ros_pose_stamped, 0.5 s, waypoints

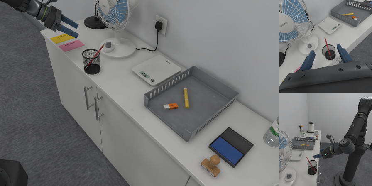R 98 669 222, 79 22 -57, 26 -97 0, 75. Camera 393 -174 679, 1 73 -69, 100 6 7
pose: {position: {x: 0.0985, y: 0.6692, z: 0.2221}, orientation: {x: -0.879, y: -0.117, z: -0.458, w: 0.062}}
gripper: {position: 0.0748}

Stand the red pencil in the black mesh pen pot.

finished: true
